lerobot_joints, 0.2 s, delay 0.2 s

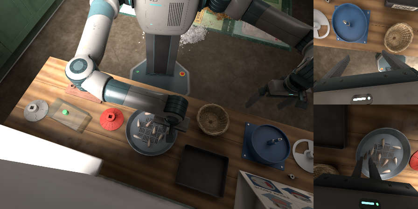R joints 88 10 -86 85 -93 93 -89, 622 37 63, 0 0 -100, -29 -96 0, 21. L joints 71 65 -49 111 91 -115 43, 521 433 158, 0 0 -100, 0 -100 0, 128. Torso joints 608. Base. Camera 847 -25 851, -40 1 -91, -4 100 2
{"right_j1.pos": 87.7, "right_j2.pos": 9.8, "right_j3.pos": -86.3, "right_j4.pos": 84.6, "right_j5.pos": -92.6, "right_j6.pos": 93.0, "right_j7.pos": -88.6, "right_grip.pos": 17, "left_j1.pos": 71.3, "left_j2.pos": 64.7, "left_j3.pos": -49.1, "left_j4.pos": 110.6, "left_j5.pos": 90.7, "left_j6.pos": -115.0, "left_j7.pos": 43.2, "left_grip.pos": 100, "t1.pos": 607.5, "forward.pos": 0.0, "left.pos": 0.0, "turn_left.pos": 0.0}

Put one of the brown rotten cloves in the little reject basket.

{"right_j1.pos": 86.6, "right_j2.pos": 9.8, "right_j3.pos": -86.8, "right_j4.pos": 84.5, "right_j5.pos": -93.6, "right_j6.pos": 92.1, "right_j7.pos": -85.3, "right_grip.pos": 17, "left_j1.pos": 71.3, "left_j2.pos": 64.7, "left_j3.pos": -49.1, "left_j4.pos": 110.6, "left_j5.pos": 90.7, "left_j6.pos": -115.0, "left_j7.pos": 43.2, "left_grip.pos": 100, "t1.pos": 607.6, "forward.pos": 0.0, "left.pos": 0.1, "turn_left.pos": 0.0}
